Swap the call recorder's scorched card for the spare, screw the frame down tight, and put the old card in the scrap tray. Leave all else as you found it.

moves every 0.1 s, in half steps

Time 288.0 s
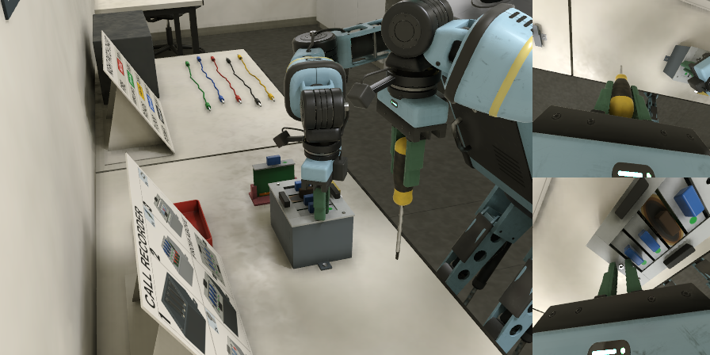C529 R520649484501600500538500592015e523595562 L545602432500600500474500596029e607570392

R502500499498560501500
R500500500500560500500
R498500501500562500500
R498500501500562500500
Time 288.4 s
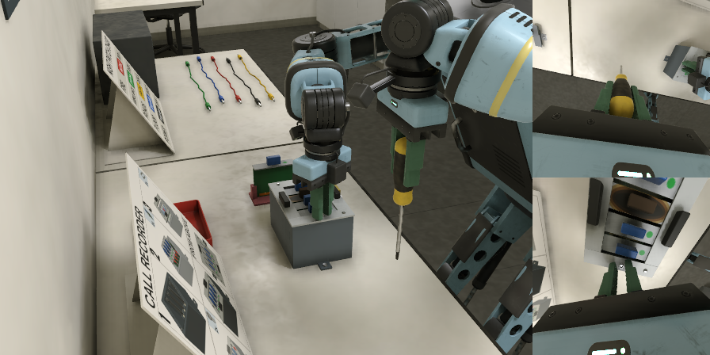C529 R520649484500600499576500565015e523595562 L545602432500600500474500596029e607570392

R500500500499560498500
R500500500499560498500
R500500500500560500500
R500500500500560500500
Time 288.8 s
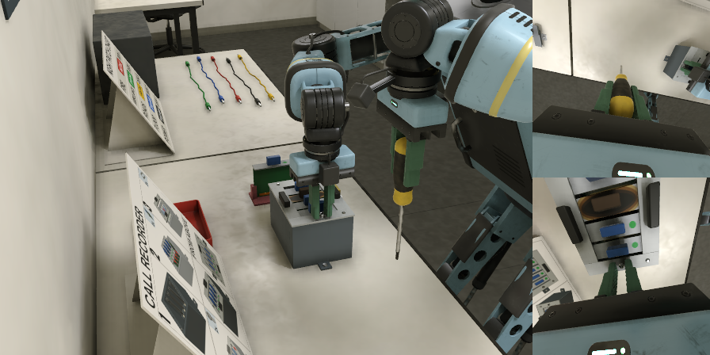C529 R520649484501600499595500530015e523596562 L545602432500600500474500596029e607570392

R500500500500560500500
R500500500500560500500
R500500500500560500500
R500500500500560500500
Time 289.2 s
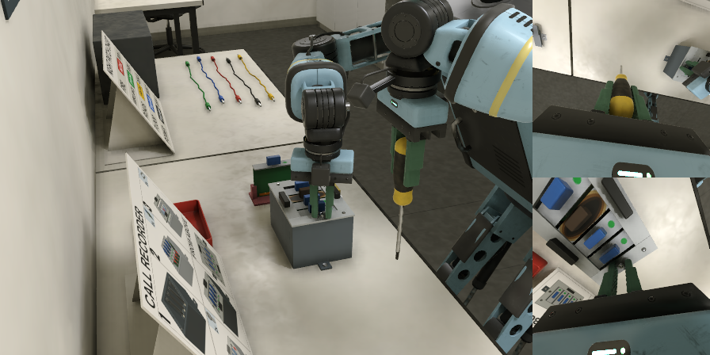C529 R520649485500600499598500478015e523597562 L545602432500600500474500596029e607570392

R500500500500556500500
R500500500500532500500
hold
hold
R500500500500500500500
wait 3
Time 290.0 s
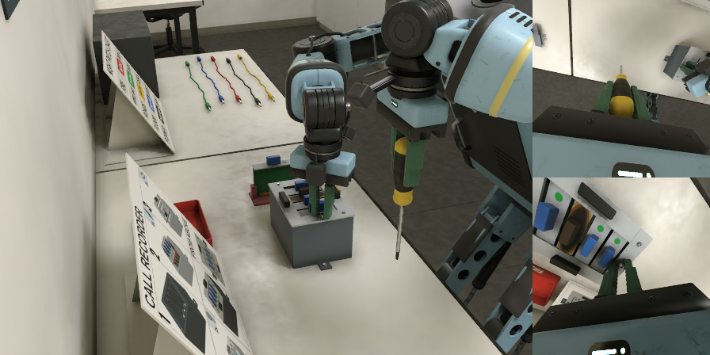C529 R520649485500600499591500459015e523598562 L545602432500600500474500596029e607570392

R501500502500500500497
hold
R500500500500500500497
R500500500500500500497
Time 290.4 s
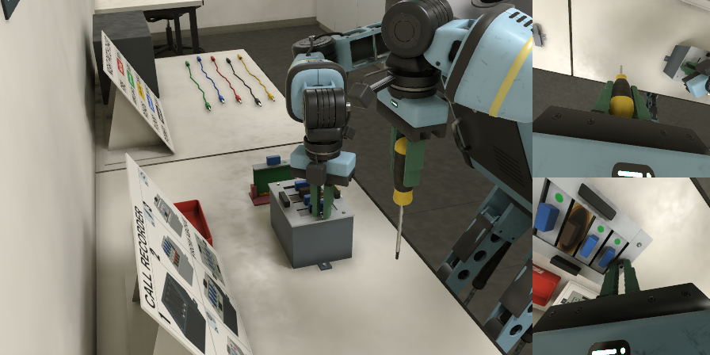C529 R520649485500600499591500459009e523598562 L545602432500600500474500596029e607570392

hold
R500500500500500500497
hold
hold
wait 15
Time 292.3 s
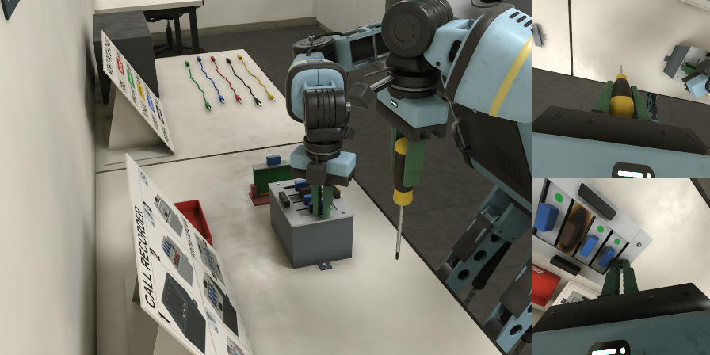C529 R520649485500600499591500459008e523598562 L545602432500600500474500596029e607570392

R500500500500492500500
R500500500500464500500
R500500500500436500500
R500500500500424500500
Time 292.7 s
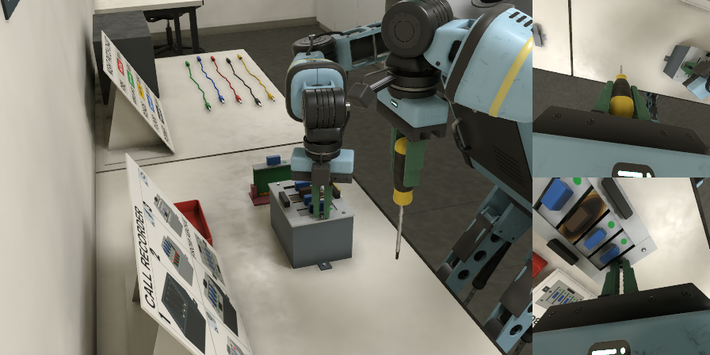C529 R520649485500600499600500491008e523597563 L545602432500600500474500596029e607570392

R500500500500422500500
R500500500501422502500
R500500500501422502500
R500500500500422500500
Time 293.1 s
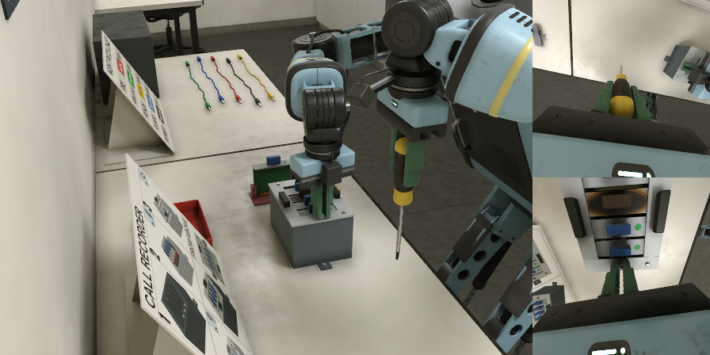C529 R520649485500600499587500549008e523596562 L545602432500600500474500596029e607570392

R500500500500422500500
R500500500500420500500
R500500500500422500500
R500500500500422500500
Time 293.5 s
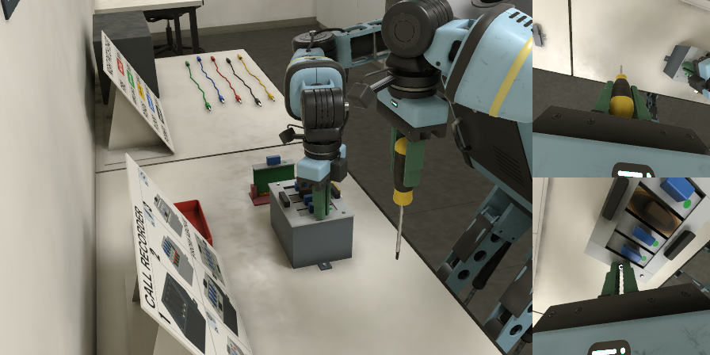C529 R520649484501600499545500590008e523595562 L545602432500600500474500596029e607570392

R500500500500422500500
R500500500500422500500
R500500500500422500500
R500500500500422500500
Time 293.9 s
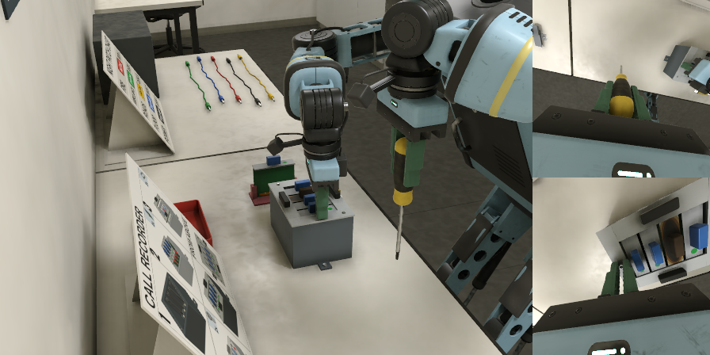C529 R520649484501600500486500599008e523594562 L545602432500600500474500596029e607570392

R500500500500422500500
R500500500501422502500
R500500500501422502500
R500500500500422500500
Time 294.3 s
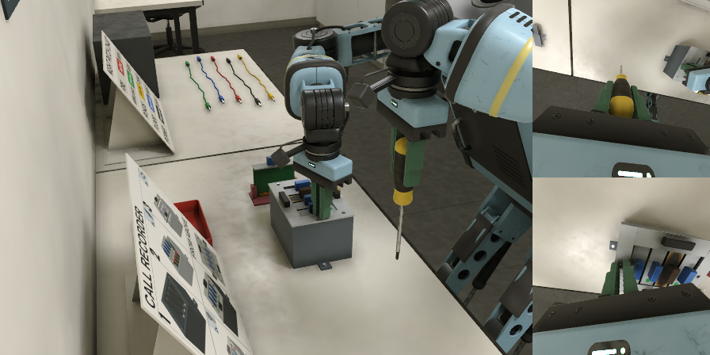C529 R521649484500600501438500579008e523593562 L545602432500600500474500596029e607570392

R500500500500422500500
R500500500500430500500
R500500500500458500500
hold
